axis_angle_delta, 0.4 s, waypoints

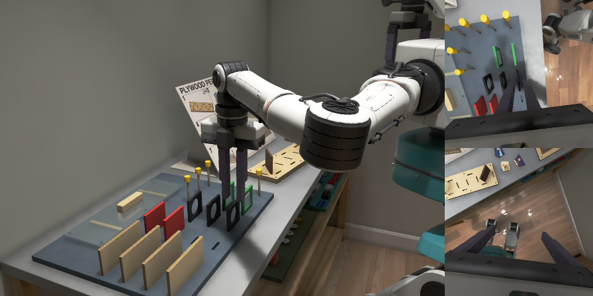R 336 -163 295, 0 0 -100, 0 -100 0, 128. L 218 514 95, 0 0 -100, -82 -58 0, 24. Base. Camera -464 907 483, 83 -45 -34, -48 -88 -2

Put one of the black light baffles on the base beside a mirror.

left position: 0.1 0.0 -3.4
base: 0.0 0.0 0.0
